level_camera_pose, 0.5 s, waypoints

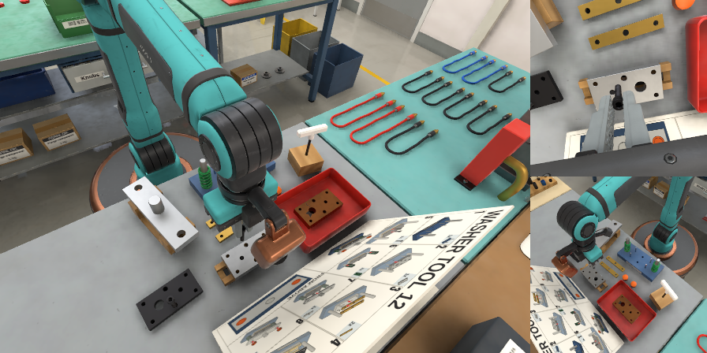R -15 463 254, 0 100 0, 81 0 58, 12. Camera 575, 5 77 63, 100 -6 0
R496616313500600500581500558012

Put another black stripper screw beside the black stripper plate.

R481616305500600499600500501000
